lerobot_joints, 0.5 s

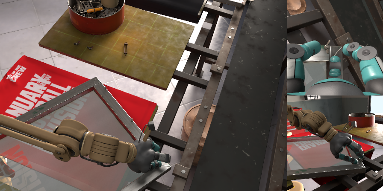R joints 37 69 103 28 46 48, 805 -499 60, 76 -15 -63, -14 -99 6, 35, tips 0 -40 119, 24 14 120, -14 8 122. Torso joints 113. Camera 542 -850 1001, 27 52 -81, 92 -39 6
{"j1.pos": 37.4, "j2.pos": 69.1, "j3.pos": 102.9, "j4.pos": 28.3, "j5.pos": 46.0, "j6.pos": 47.6, "grip.pos": 26, "thumb_x.pos": 0.0, "thumb_y.pos": -39.8, "thumb_z.pos": 119.5, "index_x.pos": 23.7, "index_y.pos": 13.7, "index_z.pos": 119.8, "middle_x.pos": -13.7, "middle_y.pos": 7.9, "middle_z.pos": 122.2, "t1.pos": 113.2}

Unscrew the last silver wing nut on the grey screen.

{"j1.pos": 36.8, "j2.pos": 69.3, "j3.pos": 102.9, "j4.pos": 23.2, "j5.pos": 45.7, "j6.pos": 57.6, "grip.pos": 27, "thumb_x.pos": 0.0, "thumb_y.pos": -39.9, "thumb_z.pos": 119.4, "index_x.pos": 23.7, "index_y.pos": 13.8, "index_z.pos": 119.8, "middle_x.pos": -19.1, "middle_y.pos": 11.0, "middle_z.pos": 124.3, "t1.pos": 113.2}
